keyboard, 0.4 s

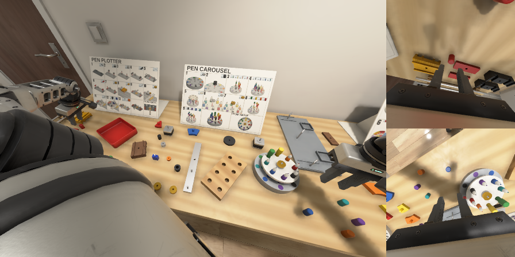R 394 358 150, 1 100 1, -90 0 44, 31. L -589 431 490, -40 91 5, -12 0 -99, 31. Base. Head 40 45. Camera 1269, 0 71 71, 100 0 0

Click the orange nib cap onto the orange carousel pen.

R> d39 f10 s79
